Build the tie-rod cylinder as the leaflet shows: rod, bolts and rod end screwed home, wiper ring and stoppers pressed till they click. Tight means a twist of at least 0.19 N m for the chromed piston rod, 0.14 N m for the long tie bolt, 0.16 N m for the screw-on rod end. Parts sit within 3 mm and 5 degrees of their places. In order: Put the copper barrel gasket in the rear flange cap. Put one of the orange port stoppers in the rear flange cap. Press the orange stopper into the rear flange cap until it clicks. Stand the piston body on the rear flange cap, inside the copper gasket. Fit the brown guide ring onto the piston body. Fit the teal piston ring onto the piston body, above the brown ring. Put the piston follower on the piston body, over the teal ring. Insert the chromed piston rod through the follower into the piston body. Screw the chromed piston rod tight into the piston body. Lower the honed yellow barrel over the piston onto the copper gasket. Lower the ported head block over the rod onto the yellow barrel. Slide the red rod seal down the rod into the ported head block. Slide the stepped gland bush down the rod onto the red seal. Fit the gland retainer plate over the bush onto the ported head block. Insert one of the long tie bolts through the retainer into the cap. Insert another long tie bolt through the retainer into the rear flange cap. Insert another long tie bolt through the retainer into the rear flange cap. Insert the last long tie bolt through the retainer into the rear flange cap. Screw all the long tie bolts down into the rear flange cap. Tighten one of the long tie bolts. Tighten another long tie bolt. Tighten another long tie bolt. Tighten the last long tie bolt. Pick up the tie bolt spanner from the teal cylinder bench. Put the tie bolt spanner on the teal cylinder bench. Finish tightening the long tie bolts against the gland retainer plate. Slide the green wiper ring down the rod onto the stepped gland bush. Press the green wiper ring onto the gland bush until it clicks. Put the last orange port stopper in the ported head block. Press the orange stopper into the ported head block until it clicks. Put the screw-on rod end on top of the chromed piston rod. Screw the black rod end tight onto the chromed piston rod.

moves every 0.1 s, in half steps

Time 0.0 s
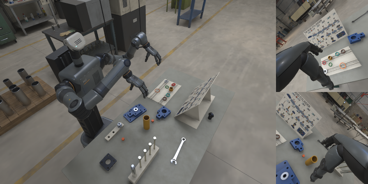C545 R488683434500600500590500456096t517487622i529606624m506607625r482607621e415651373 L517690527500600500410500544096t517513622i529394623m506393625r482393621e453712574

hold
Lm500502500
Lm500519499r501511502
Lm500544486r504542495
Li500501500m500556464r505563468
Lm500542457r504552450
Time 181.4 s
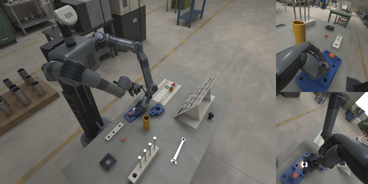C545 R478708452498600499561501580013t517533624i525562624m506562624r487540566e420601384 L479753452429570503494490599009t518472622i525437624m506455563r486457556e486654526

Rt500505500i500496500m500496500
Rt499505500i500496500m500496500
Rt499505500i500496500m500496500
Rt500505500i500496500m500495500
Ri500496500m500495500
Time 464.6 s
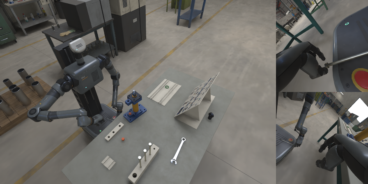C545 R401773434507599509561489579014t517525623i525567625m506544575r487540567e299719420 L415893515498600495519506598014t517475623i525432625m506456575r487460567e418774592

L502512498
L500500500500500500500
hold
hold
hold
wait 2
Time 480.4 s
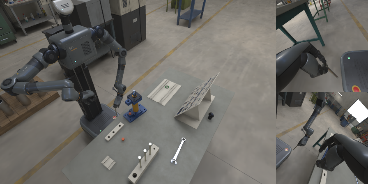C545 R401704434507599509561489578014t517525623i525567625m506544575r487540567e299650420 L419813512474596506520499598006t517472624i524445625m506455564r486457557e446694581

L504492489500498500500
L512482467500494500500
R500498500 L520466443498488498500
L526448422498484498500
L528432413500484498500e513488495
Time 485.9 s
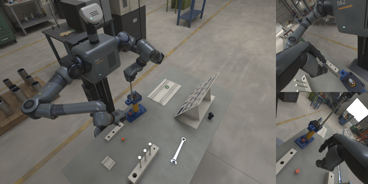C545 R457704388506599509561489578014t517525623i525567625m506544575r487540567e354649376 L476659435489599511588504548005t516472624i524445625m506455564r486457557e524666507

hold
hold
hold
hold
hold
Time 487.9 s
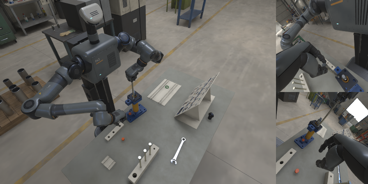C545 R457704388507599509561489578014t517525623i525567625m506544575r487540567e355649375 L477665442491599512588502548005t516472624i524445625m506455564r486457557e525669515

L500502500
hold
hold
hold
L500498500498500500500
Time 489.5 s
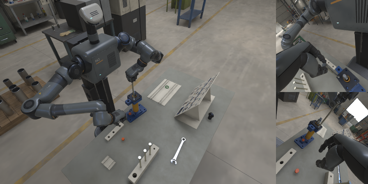C545 R457704388507599508561489578014t517525623i525567625m506544575r487540567e355649375 L477665442492599510588503548005t516472624i524445625m506455564r486457557e525670515

L500504500
L500504500
hold
L500502500
hold
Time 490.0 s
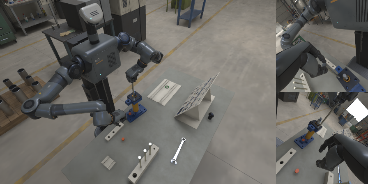C545 R457704388507599508561489578014t517525623i525567625m506544575r487540567e355649375 L477667441492599510588503548005t516472624i524445625m506455564r486457557e524670516

hold
hold
L498500502
L498504502
L500506500
L500506500
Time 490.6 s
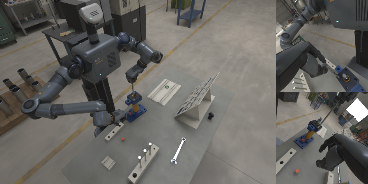C545 R457704388507599508561489578014t517525623i525567625m506544575r487540567e355649375 L477668442492599510588503548005t516472624i524445625m506455564r486457557e524671516

L500506500
L500506500
hold
hold
hold
L500506500
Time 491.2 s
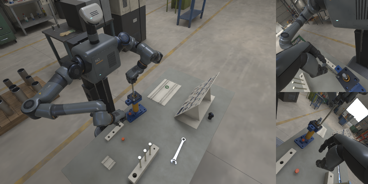C545 R457704388507599508561489578014t517525623i525567625m506544575r487540567e355649375 L477669441492599510588503548005t516472624i524445625m506455564r486457557e524671517

L500516500
L498528502
L498538502
L500550502498500498500
L500560502
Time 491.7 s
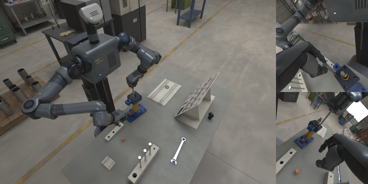C545 R457704388507599509561489578014t517525623i525567625m506544575r487540567e355649375 L477679442492599509588503548005t516472624i524445625m506455564r486457557e522675521

L498564502
L498564500
L498552500
L500538500
L500520500
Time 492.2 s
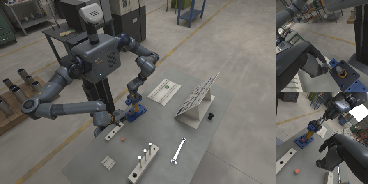C545 R457704388507599508561489578014t517525623i525567625m506544575r487540567e355649375 L477693442492599509588503548005t517472624i524445625m506455564r486457557e518680527

hold
hold
hold
L500510500
L500522502
L500534502
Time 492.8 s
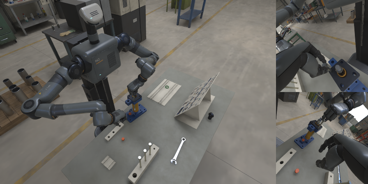C545 R457704388507599509561489578014t517525623i525567625m506544575r487540567e355649375 L477696442492599509588503548005t517472624i524445625m506455564r486457557e517681528

L500540500
L498540500
L500536500
L500526500
L500516500
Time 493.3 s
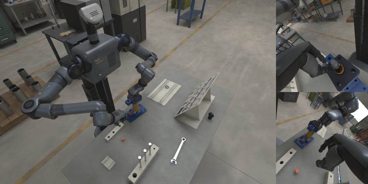C545 R457704388507599508561489578014t517525623i525567625m506544575r487540567e355649375 L477706442492599509588503548005t517472624i524445625m506455564r486457557e515683531

hold
L500502500
hold
hold
L498502500502500498500
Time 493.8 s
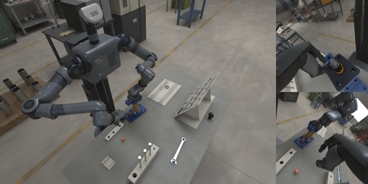C545 R457704388507599508561489578014t517525623i525567625m506544575r487540567e355649375 L476707442492599509588503548005t517472624i524445625m506455564r486457557e515684531

Lt502486496i499512495
L498502500499500496500
L498502500
hold
hold
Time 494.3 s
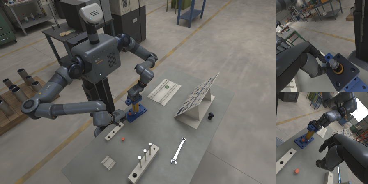C545 R457704388507599508561489578014t517525623i525567625m506544575r487540567e355649375 L476708442494599509588501548005t515471624i524445625m506455564r486457557e515684531

hold
L500502500
L500504500
L500506500
L500506500
L500506500
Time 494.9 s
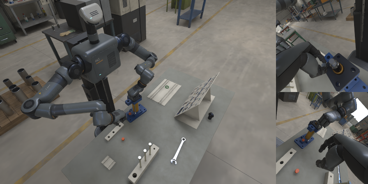C545 R457704388507599508561489578014t517525623i525567625m506544575r487540567e355649375 L476708442494599509588501548005t515471624i524445625m506455564r486457557e515684531

hold
Lt505487496
hold
hold
L500502502
L500498502
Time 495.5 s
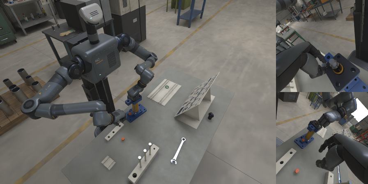C545 R457704388507599509561489578014t517525623i525567625m506544575r487540567e355649375 L476708442494599509588501548005t516472623i524445625m506455564r486457557e515684531

L502496502498500500500
hold
L500498502498500502500
hold
hold
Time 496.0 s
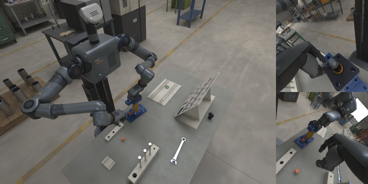C545 R457704388507599508561489578014t517525623i525567625m506544575r487540567e355649375 L476708442493599507588503548005t517472623i524445625m506455564r486457557e514684532

hold
hold
L500500500502500502500
L502500500
L502498498502500502500
hold
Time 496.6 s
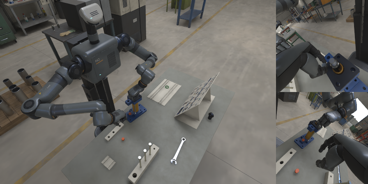C545 R457704388507599508561489578014t517525623i525567625m506544575r487540567e355649375 L476708442492599509588503548005t517472623i524445625m506455564r486457557e515684531

L500500500
hold
hold
L500500500
L500502500
L500504500t502487497
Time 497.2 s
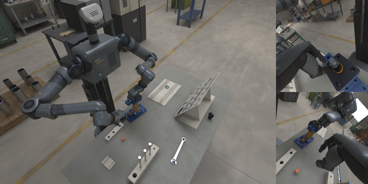C545 R457704388507599508561489578014t517525623i525567625m506544575r487540567e355649375 L476708442492599509588503548005t517472623i524445625m506455564r486457557e514684531

L500504500
hold
hold
hold
L500502500
L500504500e494506501
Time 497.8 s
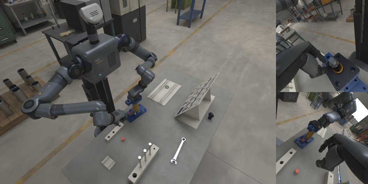C545 R457704388507599508561489578014t517525623i525567625m506544575r487540567e355649375 L476709442492599509588503548005t516472623i524445625m506455564r486457557e514684531

L500504502
L500504502
hold
hold
R522502486500510500500 Lt503491498i499510497
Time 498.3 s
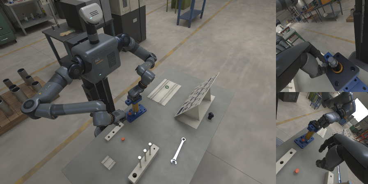C545 R457704388507599508562489578014t517525623i525567625m506544575r487540567e355649375 L476710442492599509588503548005t516471623i524444625m506455564r486457557e513685531

R544504467500520502500 L502500500t501497499i500503499
R564504453498528502500 L502498500t500501500i500499500
R575506445498534502500 Lt500501500
R578506442498538502500 L500498500t500502500i500499500
R580506442498538502500 L500492500t500503500i500498500
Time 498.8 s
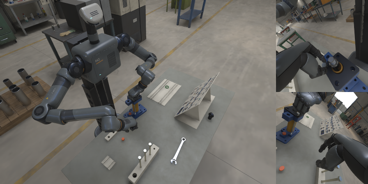C545 R474705375506600507580491559014t517525623i525567625m506544575r487540567e366657371 L476709442492599509588503548008t516472623i524442626m506455564r486457557e514685531

R580506442498538502500 L502470500498498500500t501506500i501493499m500500502r500501501
R580506442498538500500 L512450498496494503500i501490499m500501505r500501505
R580506440496538501500 L542456488494486503500t501501500i501493499m500502507r500503507
R578506442496538503500 L576472481493480505500t500498500m500501508r500502507
R566504452498532500500 L595494496491478506500t500497500r500501505
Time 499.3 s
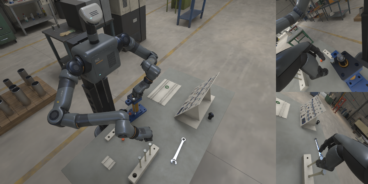C545 R498707358505600504597494525014t517525623i525567625m506544575r487540567e385662369 L488700439488599503581508558015t516476623i525433625m506457572r487460564e516682532

R548502466498522500500 L599512517489476504500m500499504r500500503
R525500483498512500500 L590524546489474504500m500500502
L576528567489474504500r500500501e459504595
R498498500498502498500 L559530582488476502500
L546532591490478502500
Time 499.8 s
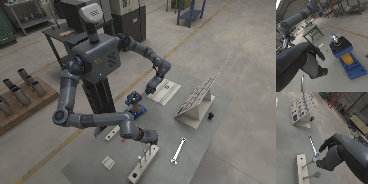C545 R503707355505600503598494517014t517525623i525567625m506544575r487540567e391663369 L508706452485598490567518572013t516475623i525433625m506456575r487460566e507682555

L539532594492482502500
L537534595492482502500
L533534595492482502500
R498500500 L530532594492482502500
L523526577494486503500
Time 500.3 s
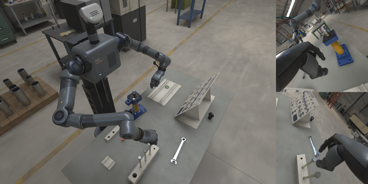C545 R502707355505600502598494517014t517525623i525567625m506544575r487540567e390663369 L518715480486596477551526582013t516475623i525433625m506456575r487460567e487678577

L517518556496490503500
L512510528
hold
hold
R500500500
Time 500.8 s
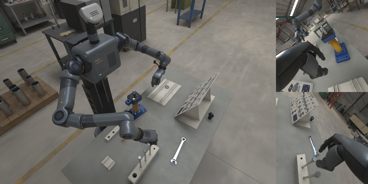C545 R502707355505600502598494517014t517525623i525567625m506544575r487540567e390663369 L520717485486596476548528583013t516475623i525433625m506456575r487460567e482678580

R500502500 L498500500
R506512499500502500500
R512522498500504500500
R513528495500506500500
R511528496
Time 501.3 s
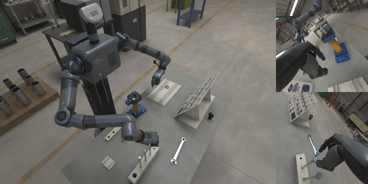C545 R505712354505600503599494514014t517525623i525567625m506544575r487540567e392665370 L520717485486596476548528583013t516475623i525433625m506456575r487460567e482678580

R507526497
R502522500
R498516500500502500500
R498512500
R500506500
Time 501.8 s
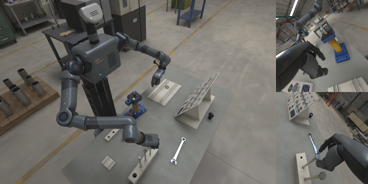C545 R505717354505600503599494513014t517525623i525567625m506544575r487540567e393667371 L519717485486596476548528583013t516475623i525433625m506456575r487460567e482678580

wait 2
R500500500t500502500i500498500
R498502502t500505500i500496500
R498504502i500496500
R498504500i500496500
R500504500t500501500i500496500
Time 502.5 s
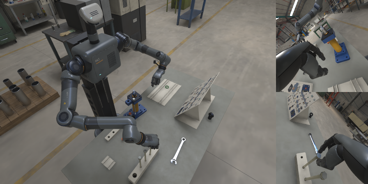C545 R505718354505600502599494513008t517529623i525564625m506544575r487540567e393668371 L520717485486596476548528583013t516475623i525433625m506456575r487460567e482678580

R500504502t500498500i500496500
Ri500495500
Ri500495500
Ri500495500
Rt500501500i500499500
